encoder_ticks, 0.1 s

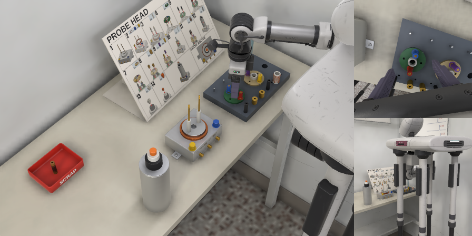R joints 84 88 -90 122 -92 91 2, 618 -162 78, 0 0 -100, 59 -81 0, 80. Torso joints 688. Base. Camera -97 766 1258, 48 -45 -76, -70 -72 -1
3007,3049,1025,3435,1005,3084,2068,80,688,0,0,2048

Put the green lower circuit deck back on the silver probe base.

3005,3045,1018,3434,998,3080,2070,80,688,0,0,2048
